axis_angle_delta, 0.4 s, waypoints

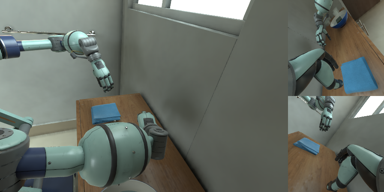R 668 -237 108, 13 41 -90, 23 87 43, 70, tips 15 4 124, 21 89 125, 4 89 125, -12 90 122. L 563 46 161, 18 12 -98, -30 95 6, 36, tips 15 -21 125, 21 -72 126, 4 -72 125, -13 -73 122. Camera 473 -627 548, 37 76 -53, 92 -37 11

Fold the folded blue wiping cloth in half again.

right position: 0.0 0.0 -0.1; rotation: -0.11 0.95 0.28 0.2; gripper: 7.1; thumb: 0.0 0.0 0.0; index: 0.0 0.0 0.0; middle: 0.0 0.0 0.0; ring: 0.0 0.0 0.0
left position: -0.4 1.7 0.8; rotation: -0.79 0.10 0.61 4.7; gripper: 3.6; thumb: 0.0 0.0 0.0; index: 0.0 -0.1 -0.1; middle: -0.1 0.0 -0.1; ring: 0.0 0.0 0.0
